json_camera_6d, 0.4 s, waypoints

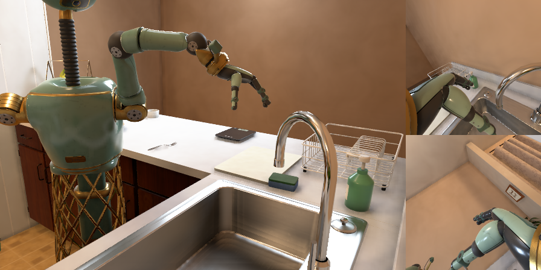R -456 -147 613, 94 -24 24, 21 -13 -97, 81, tips 13 -10 103, 18 89 104, 3 90 105. L 119 -77 772, 26 95 -18, -88 15 -46, 81, tips 13 10 103, 18 -89 104, 3 -89 105. Camera 1405, 1 -96 -28
{"right": {"position": [-0.456, -0.147, 0.613], "rotation": [-0.265, -0.962, 0.071, 0.212, -0.130, -0.968], "gripper": 0.081, "thumb": [0.013, -0.010, 0.103], "index": [0.018, 0.089, 0.104], "middle": [0.003, 0.090, 0.105]}, "left": {"position": [0.119, -0.077, 0.772], "rotation": [0.409, -0.277, -0.870, -0.875, 0.151, -0.460], "gripper": 0.081, "thumb": [0.013, 0.010, 0.103], "index": [0.018, -0.089, 0.104], "middle": [0.003, -0.089, 0.105]}}

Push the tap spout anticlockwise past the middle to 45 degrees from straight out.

{"right": {"position": [-0.456, -0.147, 0.613], "rotation": [-0.265, -0.962, 0.072, 0.212, -0.131, -0.968], "gripper": 0.081, "thumb": [0.013, -0.010, 0.103], "index": [0.018, 0.089, 0.104], "middle": [0.003, 0.090, 0.105]}, "left": {"position": [0.156, -0.005, 0.802], "rotation": [-0.009, -0.316, -0.949, -0.908, 0.401, -0.125], "gripper": 0.081, "thumb": [0.013, 0.010, 0.103], "index": [0.018, -0.089, 0.104], "middle": [0.003, -0.089, 0.105]}}
